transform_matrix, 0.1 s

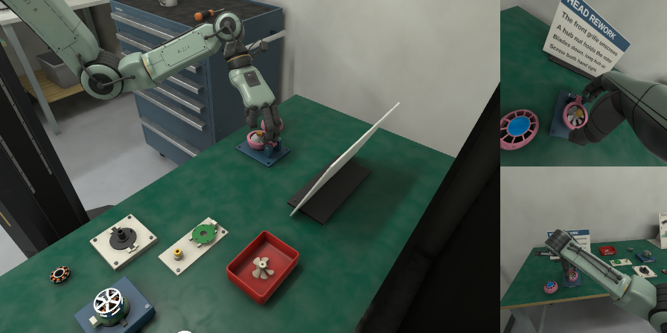R 642 71 72, 0 0 -100, 61 -79 0, 84, tips 19 7 149, 31 115 149, 8 106 150, -13 48 80. Base. Camera 711 -661 569, -9 75 -66, 99 13 1
matrix: 0.790 0.613 -0.004 0.642 0.613 -0.790 0.002 0.071 -0.002 -0.004 -1.000 0.072; gripper: 0.084; thumb: 0.019 0.007 0.149; index: 0.031 0.115 0.149; middle: 0.008 0.106 0.150; ring: -0.013 0.048 0.080
base: 0.000 0.000 0.000

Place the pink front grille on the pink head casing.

matrix: 0.699 0.715 -0.004 0.646 0.715 -0.699 0.000 0.086 -0.003 -0.003 -1.000 0.088; gripper: 0.081; thumb: 0.020 0.006 0.148; index: 0.031 0.106 0.150
